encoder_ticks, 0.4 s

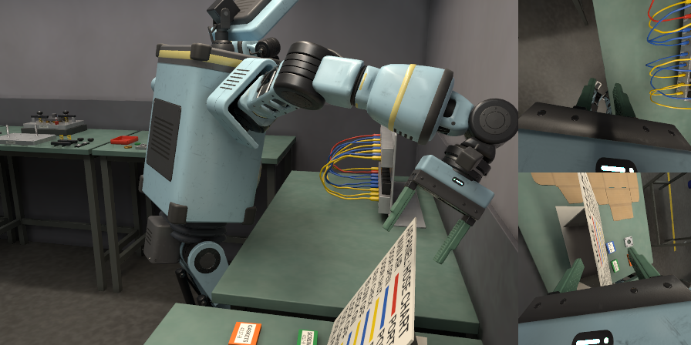R joints 53 116 -72 66 -82 102 -101, 3 -791 282, -56 10 -82, -63 60 50, 80. L joints 131 62 -97 127 -79 97 -89, 365 284 354, 17 10 -98, 44 -90 -1, 32. Torso joints 502. Base. Camera -530 -1285 577, 45 85 -26, 88 -47 -1
2649,3362,1234,2796,1110,3206,900,80,3534,2748,944,3498,1148,3157,1033,32,502,0,0,2048

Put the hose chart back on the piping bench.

2667,3343,1146,2806,1142,3141,939,80,3534,2748,944,3498,1148,3157,1034,32,502,0,0,2048
